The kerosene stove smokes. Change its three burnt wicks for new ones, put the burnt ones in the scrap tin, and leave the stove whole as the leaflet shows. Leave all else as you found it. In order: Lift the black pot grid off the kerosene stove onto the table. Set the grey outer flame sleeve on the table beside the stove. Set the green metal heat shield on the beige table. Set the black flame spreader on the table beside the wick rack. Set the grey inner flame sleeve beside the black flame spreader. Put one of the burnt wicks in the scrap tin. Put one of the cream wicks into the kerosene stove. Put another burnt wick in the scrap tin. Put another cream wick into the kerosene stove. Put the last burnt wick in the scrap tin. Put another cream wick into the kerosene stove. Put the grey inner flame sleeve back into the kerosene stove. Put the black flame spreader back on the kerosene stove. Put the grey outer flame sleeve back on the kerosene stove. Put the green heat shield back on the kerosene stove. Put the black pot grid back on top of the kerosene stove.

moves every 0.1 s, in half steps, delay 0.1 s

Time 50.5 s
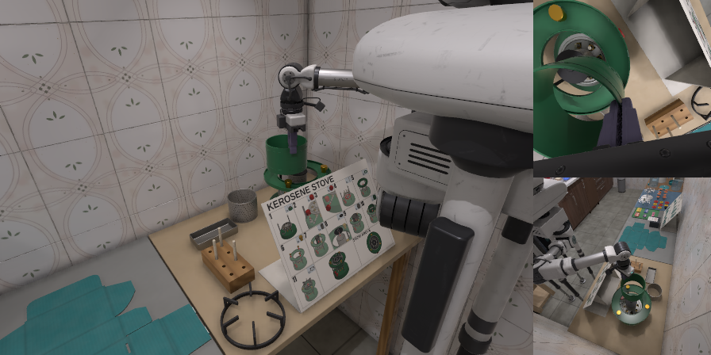C527 R515593470500600500520500402003e599541436

R447500457500536500500e464488509
R447500457502536501500e463506516
R448500460502536501500e464510519
R448502460500536500500e459496515
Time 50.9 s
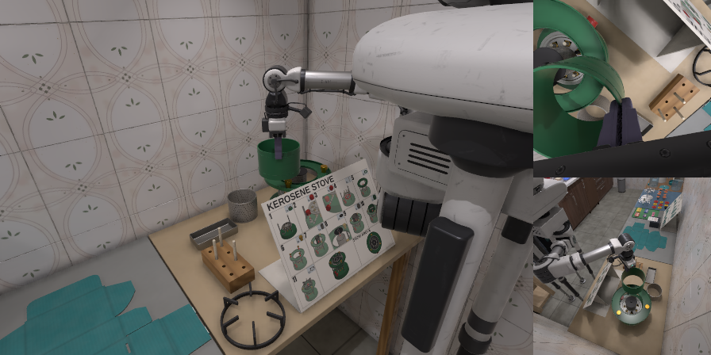C527 R503593461500600500492500400003e592542440

R447502457500536500500e456488510
R447500457502536501500e456504513
R449500455502536501500e455510514
R449498458500536500500e453496510
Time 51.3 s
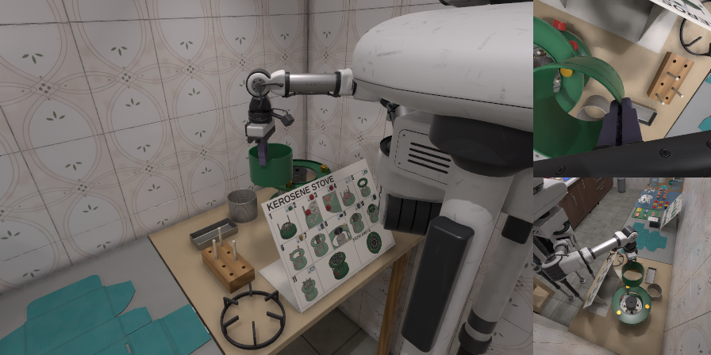C527 R492593452500600500465500406003e583542443

R449498458500536500500e451488506
R451500459502536501500e450506511
R454506462502536501500e451514512
R460524470500530500500
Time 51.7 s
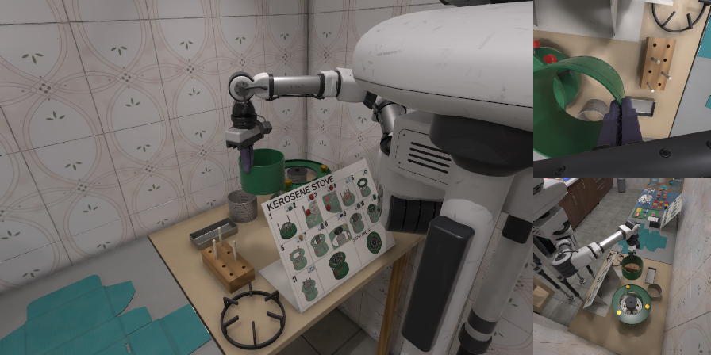C527 R481594443500600500441500419003e573542445

R469544477500520500500
R485566490500510500500
R497582497
R500590500
